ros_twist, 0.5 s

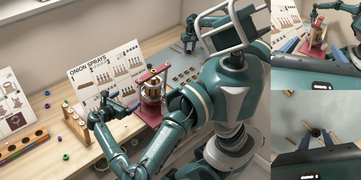R 556 -391 42, 0 0 -100, 46 89 0, 41. L 327 282 203, 25 -95 -21, -97 -25 0, 109. Base. Camera -398 806 1057, 58 -46 -67, -64 -77 -3

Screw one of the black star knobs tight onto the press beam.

right_twist: {linear: {x: 0.002, y: 0.001, z: -0.022}, angular: {x: 0.00, y: 0.00, z: 0.00}}
right_gripper: {position: 0.044}
left_twist: {linear: {x: 0.000, y: 0.000, z: 0.000}, angular: {x: 0.00, y: 0.00, z: 0.00}}
left_gripper: {position: 0.109}
cmd_vel: {linear: {x: 0.000, y: 0.000}, angular: {z: 0.000}}
